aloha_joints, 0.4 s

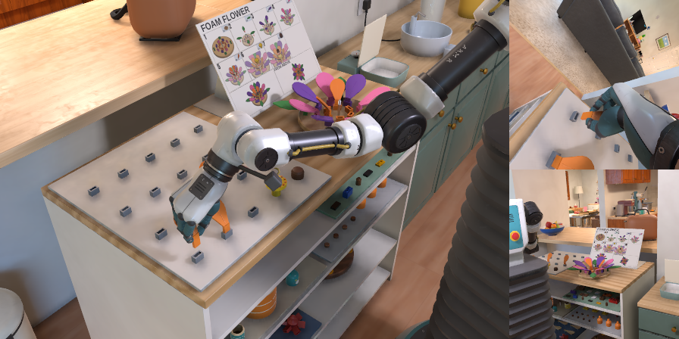R joints 41 13 60 12 -62 -28, 652 -368 80, 7 -26 -96, 96 28 0, 3, tips 15 33 124, 16 58 125, 7 45 63, -10 43 56, -22 42 51. Torso joints 397. Base. Camera 962 310 774, -45 -67 -59, -82 57 -2
[0.722, 0.228, 1.053, 0.209, -1.081, -0.491, 0.04, 0.015, 0.033, 0.124, 0.016, 0.058, 0.125, 0.007, 0.045, 0.063, -0.010, 0.043, 0.056, -0.022, 0.042, 0.051, 0.397, 0.000, 0.000, 0.000]

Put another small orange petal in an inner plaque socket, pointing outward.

[0.736, 0.258, 1.180, 0.148, -1.278, -0.328, 0.00, 0.017, 0.051, 0.118, 0.019, 0.041, 0.119, 0.006, 0.045, 0.063, -0.010, 0.043, 0.056, -0.021, 0.041, 0.051, 0.397, 0.000, 0.000, 0.001]
